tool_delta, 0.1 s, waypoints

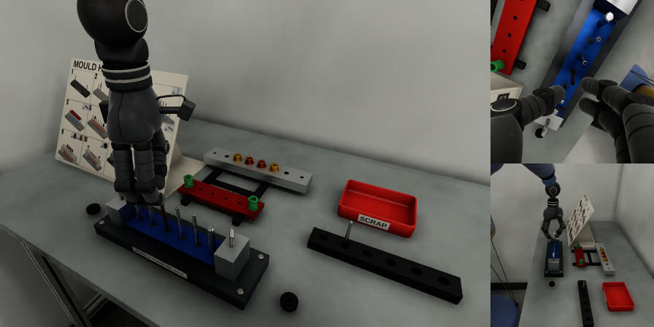R -160 291 380, 0 100 0, -6 0 -100, 19, tips 0 -21 176, 15 20 178, -15 20 178. Base. Camera 435, 0 54 84, 100 1 0

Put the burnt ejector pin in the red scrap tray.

R500501518500500500496t500502500i500499500m500500500 B500500500
